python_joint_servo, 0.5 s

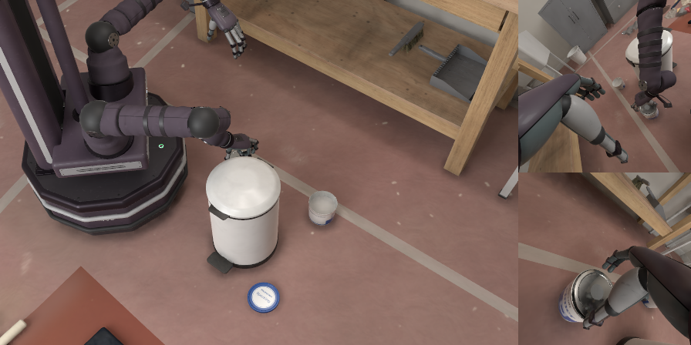R joints 19 67 27 115 29 -40 -76, 509 -53 137, 3 -1 -100, 90 42 3, 103, tips 15 -17 140, 24 101 141, 6 101 141, -9 32 70, -22 32 62. L joints 52 73 113 109 98 -86 -172, 480 102 572, 0 0 -100, -64 76 0, 114, tips 15 25 137, 21 -109 141, 4 -109 140, -13 -110 136, -28 -111 118. Torso joints 5. Camera 401 -1476 1931, 8 59 -80, 99 -13 0
right.servo_j([0.324, 1.163, 0.472, 2.008, 0.498, -0.693, -1.318])
right.gripper.move(0.103)
right.move_thumb(0.015, -0.017, 0.140)
right.move_index(0.024, 0.101, 0.141)
right.move_middle(0.006, 0.101, 0.141)
right.move_ring(-0.009, 0.032, 0.070)
right.move_little(-0.022, 0.032, 0.062)
left.servo_j([0.916, 1.281, 1.973, 1.905, 1.707, -1.502, -3.010])
left.gripper.move(0.114)
left.move_thumb(0.015, 0.025, 0.137)
left.move_index(0.021, -0.109, 0.141)
left.move_middle(0.004, -0.109, 0.140)
left.move_ring(-0.013, -0.110, 0.136)
left.move_little(-0.028, -0.111, 0.118)
torso.move(0.005)

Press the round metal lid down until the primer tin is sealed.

right.servo_j([0.310, 1.122, 0.476, 2.030, 0.530, -0.684, -1.319])
right.gripper.move(0.104)
right.move_index(0.024, 0.102, 0.141)
right.move_middle(0.006, 0.102, 0.141)
left.move_thumb(0.015, 0.024, 0.137)
left.move_middle(0.004, -0.110, 0.140)
